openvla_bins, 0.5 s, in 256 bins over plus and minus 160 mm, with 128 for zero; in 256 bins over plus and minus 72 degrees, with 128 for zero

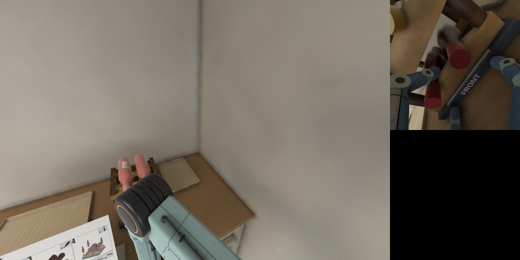R -255 429 707, -44 -20 88, 9 96 26, 98, tips 0 -34 147, 59 34 146, -60 34 147. Base. Camera 743, 0 -90 -44

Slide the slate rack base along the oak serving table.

124 123 136 128 128 128 177 128 128 128 128 128 128 128 128 128 128 128 128
